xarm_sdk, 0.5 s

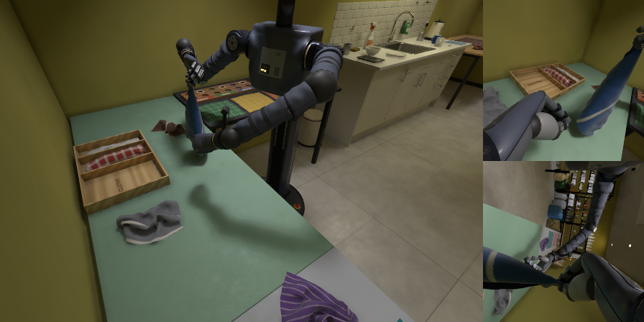R 424 -202 376, 80 28 -53, -28 96 9, 0, tips 14 45 124, 20 52 126, 4 48 125, -12 47 122, -28 49 110. L 504 -48 198, -57 -50 -65, -67 75 1, 0, tips 13 -47 123, 21 -52 126, 4 -51 125, -12 -50 122, -27 -53 109. Base. Camera 1059 566 732, -63 -48 -61, -62 78 2
right.set_servo_cartesian([424.2, -201.6, 375.8, 170.8, 57.7, -171.4])
right.set_gripper_position(0)
right.move_thumb(13.7, 44.7, 123.7)
right.move_index(20.4, 51.6, 126.0)
right.move_middle(4.3, 48.0, 124.8)
right.move_ring(-12.4, 47.3, 121.7)
right.move_little(-28.1, 48.9, 109.5)
left.set_servo_cartesian([503.9, -48.3, 197.7, 178.8, -49.8, -137.3])
left.set_gripper_position(0)
left.move_thumb(13.3, -47.3, 122.7)
left.move_index(20.9, -52.1, 125.8)
left.move_middle(3.9, -50.7, 125.2)
left.move_ring(-12.1, -50.3, 122.0)
left.move_little(-27.5, -52.5, 108.9)
base.move(0.0, 0.0, 0.0)

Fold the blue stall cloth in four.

right.set_servo_cartesian([424.3, -192.1, 381.0, 169.2, 61.0, -166.7])
right.set_gripper_position(2)
right.move_thumb(17.0, 63.5, 115.5)
right.move_index(19.5, 36.9, 120.1)
right.move_middle(4.9, 43.6, 122.0)
right.move_ring(-12.4, 48.0, 121.7)
right.move_little(-27.6, 49.3, 109.5)
left.set_servo_cartesian([506.4, -42.6, 195.0, 178.1, -53.0, -137.0])
left.set_gripper_position(278)
left.move_thumb(14.8, -21.1, 124.4)
left.move_index(21.8, -71.0, 125.8)
left.move_middle(4.1, -71.2, 125.9)
left.move_ring(-12.6, -71.3, 121.6)
left.move_little(-27.6, -72.4, 110.0)
base.move(-0.2, 0.0, 0.0)
